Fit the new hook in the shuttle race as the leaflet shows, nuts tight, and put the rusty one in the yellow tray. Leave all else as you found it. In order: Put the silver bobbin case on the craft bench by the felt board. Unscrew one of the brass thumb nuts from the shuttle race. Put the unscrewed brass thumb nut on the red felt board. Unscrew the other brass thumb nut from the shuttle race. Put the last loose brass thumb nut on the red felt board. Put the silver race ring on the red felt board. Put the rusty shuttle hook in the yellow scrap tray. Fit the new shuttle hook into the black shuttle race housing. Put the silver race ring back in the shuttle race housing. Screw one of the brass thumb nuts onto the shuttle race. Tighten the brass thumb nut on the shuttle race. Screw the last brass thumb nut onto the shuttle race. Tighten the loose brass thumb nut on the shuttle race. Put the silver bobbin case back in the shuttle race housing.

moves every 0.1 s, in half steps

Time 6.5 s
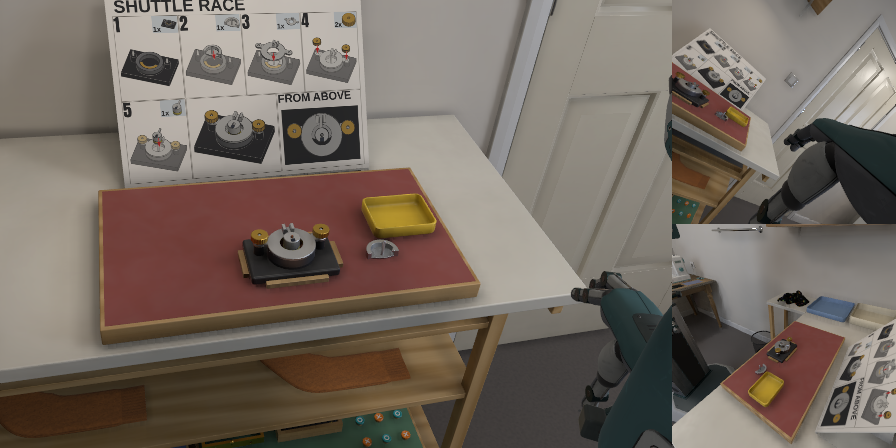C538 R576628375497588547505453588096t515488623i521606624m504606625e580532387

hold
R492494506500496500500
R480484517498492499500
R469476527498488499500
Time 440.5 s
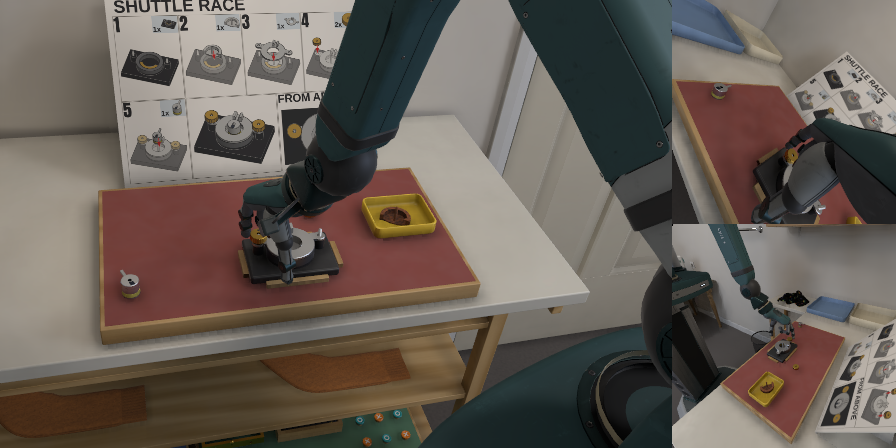C538 R488648427500600500441500581060t515497625i515601625m507543574e528514379

R501500511500502500500i500495501
R504500509i500497501
R504498509i500497501
R504498509500502500500
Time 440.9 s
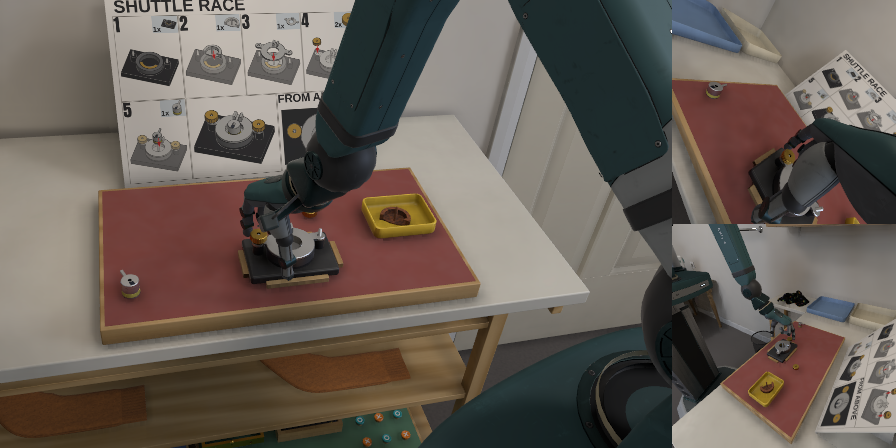C538 R488648429500600500441500581058t515497625i516597626m507543574e528514379

R506500508i499497500
R508500507500502500500
R508500507500502500500i498498500
R509500505
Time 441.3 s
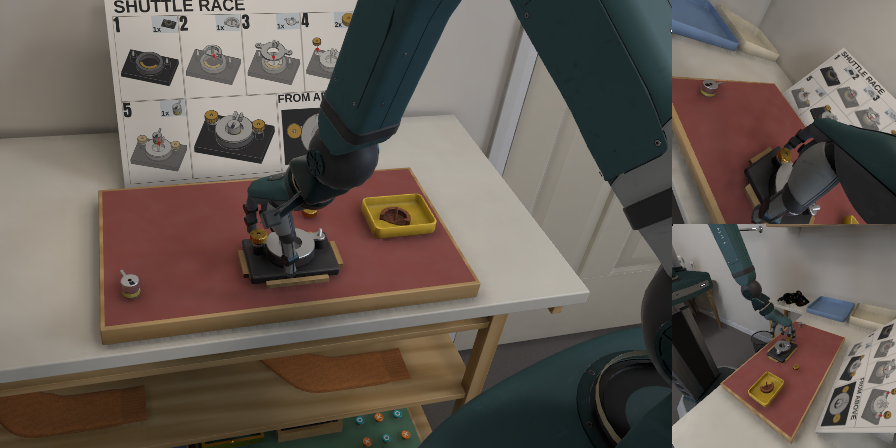C538 R489648430500600500443500582058t515497625i515596625m507543574e529515380

R508500502500502500500
hold
hold
hold
R506500502
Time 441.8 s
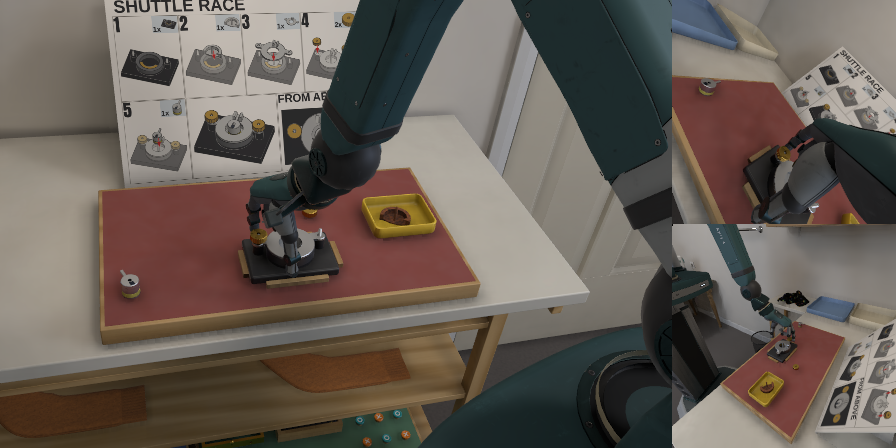C538 R489648430500600500443500582058t515497625i515597625m507543574e529515380

R510500503500502500500
R510500501i500496501
R511500499500502500500
R509500496500502500500
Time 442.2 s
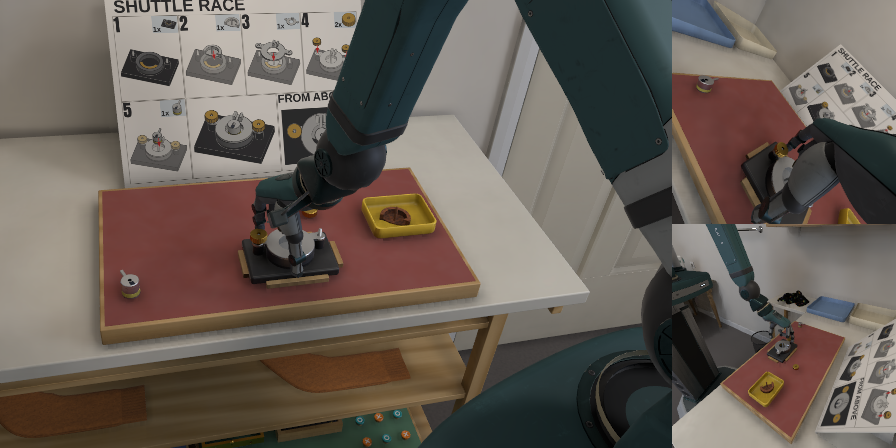C538 R491648431500600500444500583058t515497625i514597625m507543574e530514380

R509500496
R510500495
R509500492i501496500
R507500492
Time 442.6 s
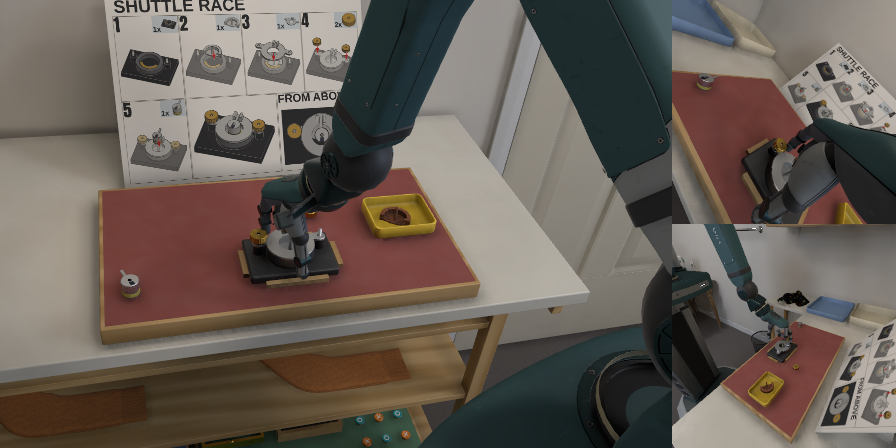C538 R493648430500600500445500583058t515497625i514597625m507543574e530514380

R507500492500500500500
R505500491
R503498488i502496501
R501500488i502496501
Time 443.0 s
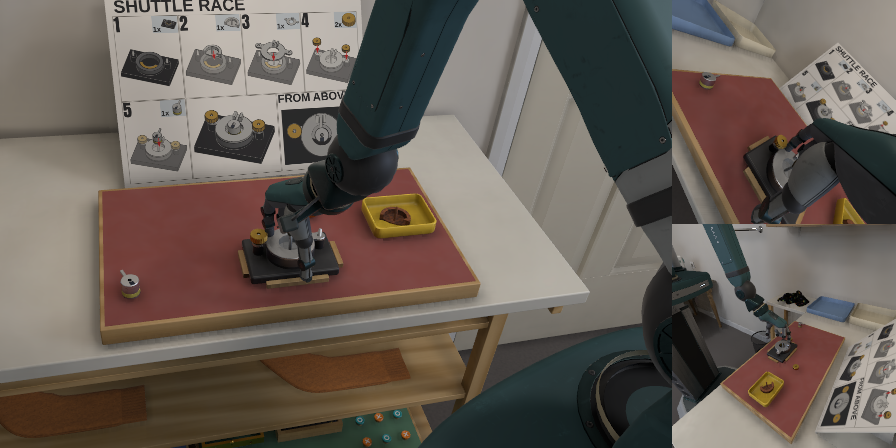C538 R494648428500600500445500583058t515497625i514596625m507543574e531513380

R500500487
R498500487500498500500
R496500486
R493500488i503498501
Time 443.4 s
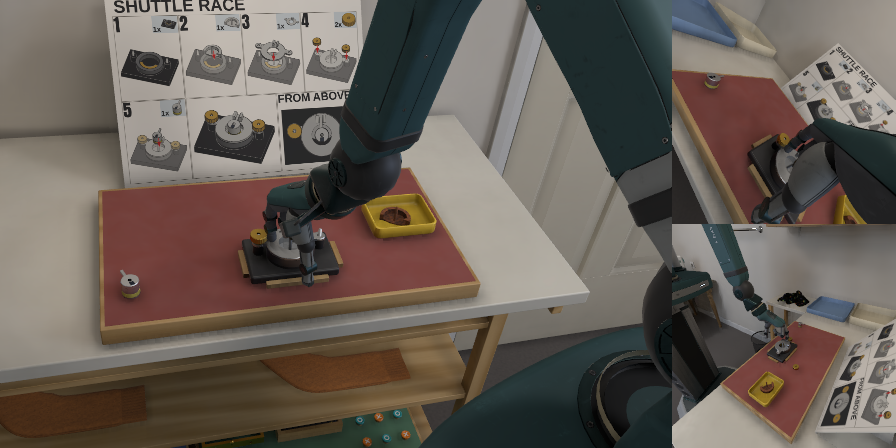C538 R495648426500600500445500583057t515497625i514594625m507543574e531513379

R491500489500496500500i503499501
R489500488i504500501
R487500488
R484500491500496500500i504503500
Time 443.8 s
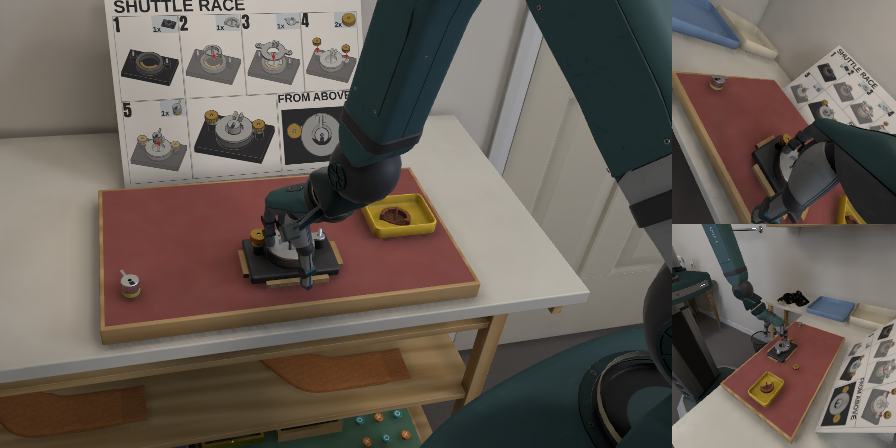C538 R494648425500600500444500583055t515497625i516590626m507543574e530512379

R483502493i503505500
R485500496500496500500i502507499
R486500498500496500500i501508499
R485498502i501509498
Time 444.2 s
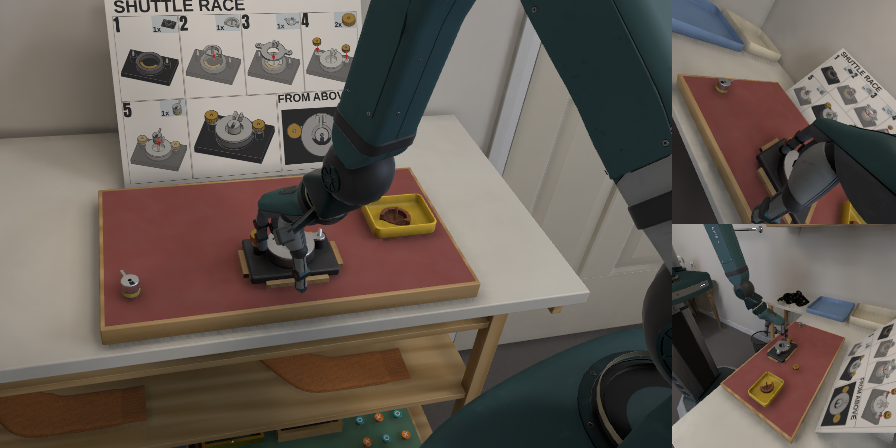C538 R492648424500600500442500582055t515497625i517590627m507543574e529513378

R485500502500496500500i500510498
R484500504i500511498
R486500506i499513497
R487498509i499513497
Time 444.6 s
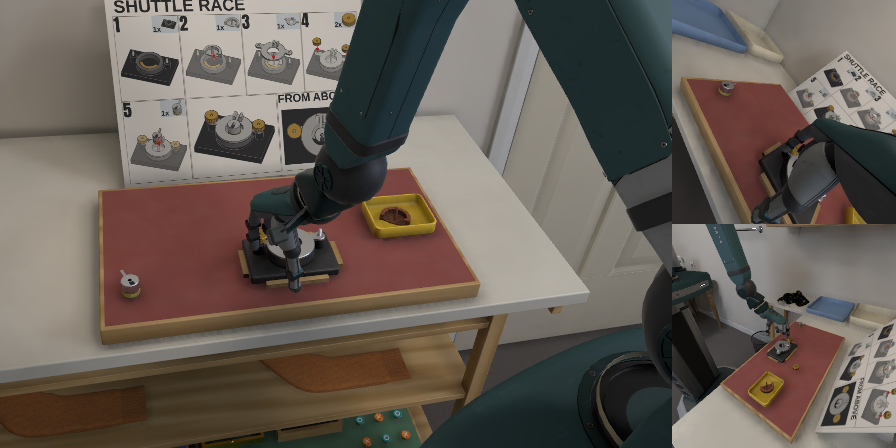C538 R490648423500600500441500581056t515497625i518592627m507543574e528513378

R488498511i498512497
R490498514i498511497
R494498513502500501500i497509497
R497500512i497503499
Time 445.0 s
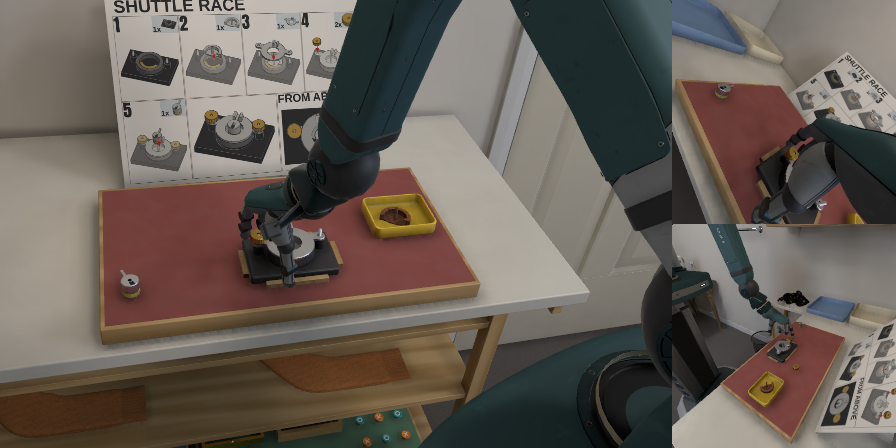C538 R488648426500600500441500580062t515497625i516605623m507543574e528514378

R497498510i497499500
R497500510i499493502
R499500510i501492502
R499500510500502500500
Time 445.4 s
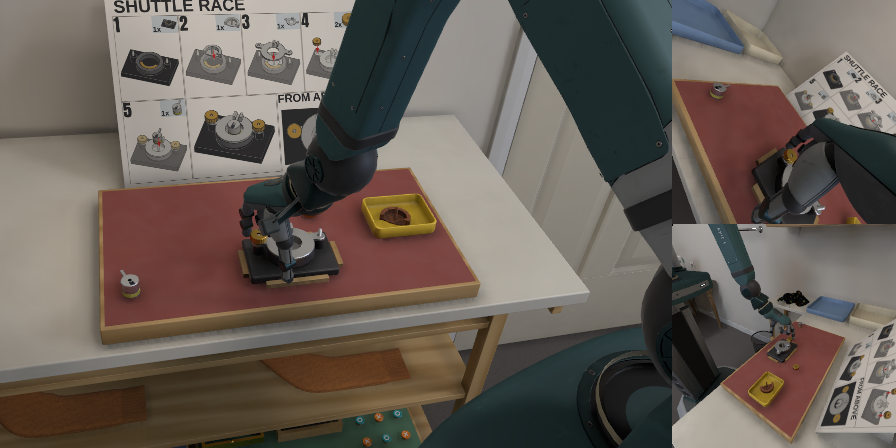C538 R488648427500600500441500581060t515497625i514600625m507543574e528514379

R502500509i501495501
R504500509500502500500
R505500510500502500500i500497501
R506500508
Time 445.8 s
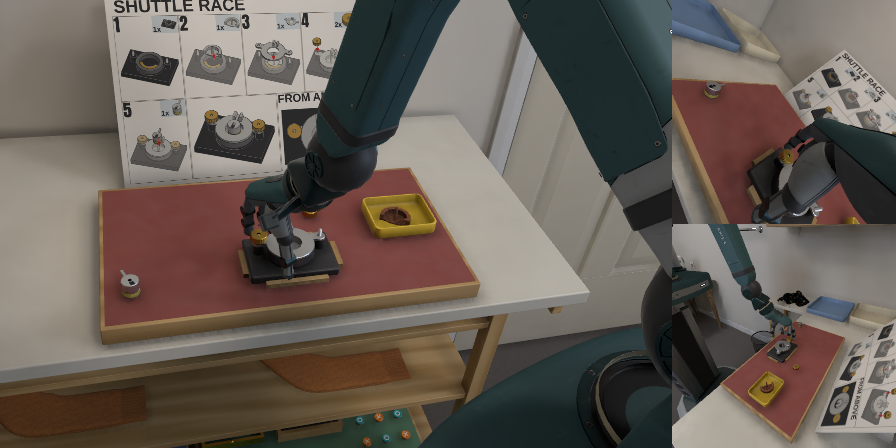C538 R488648429500600500442500581058t515497625i516597626m507543574e528515379

R508500507500502500500
R508500507500502500500i499497500
R508500507500502500500
R503500511500502500500
